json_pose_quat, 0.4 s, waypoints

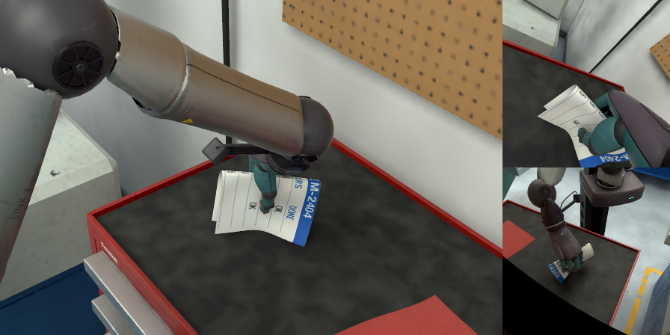R 468 -304 57, 0 0 -100, 95 33 0, 7, tips 16 39 122, 20 59 124, 4 63 124, -13 60 122, -28 62 110. Camera -317 -375 720, 79 9 -60, 12 -99 1
{"arm": {"position": [0.468, -0.304, 0.057], "rotation": [0.001, 0.581, 0.814, 0.001], "gripper": 0.007, "thumb": [0.016, 0.039, 0.122], "index": [0.020, 0.059, 0.124], "middle": [0.004, 0.063, 0.124], "ring": [-0.013, 0.060, 0.122], "little": [-0.028, 0.062, 0.110]}}

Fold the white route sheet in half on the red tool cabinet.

{"arm": {"position": [0.468, -0.303, 0.081], "gripper": 0.001, "thumb": [0.016, 0.042, 0.121], "index": [0.020, 0.056, 0.123], "middle": [0.004, 0.060, 0.124], "ring": [-0.013, 0.058, 0.122], "little": [-0.027, 0.060, 0.110]}}
